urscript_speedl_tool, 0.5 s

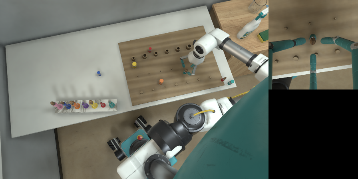R 325 1125 432, 0 100 0, 88 0 -47, 40, tips 0 -26 200, 23 13 200, -23 13 200. Base. Camera 1212, 0 97 26, 100 0 0

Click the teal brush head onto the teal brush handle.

speedl(in_tool([-0.001, -0.002, 0.001, 0.00, 0.00, 0.00]), a=5)
rq_move(196)
set_thumb([0.000, 0.000, 0.000])
set_index([0.000, 0.000, 0.000])
set_middle([0.000, 0.000, 0.000])
set_base([0.000, 0.000, 0.000])
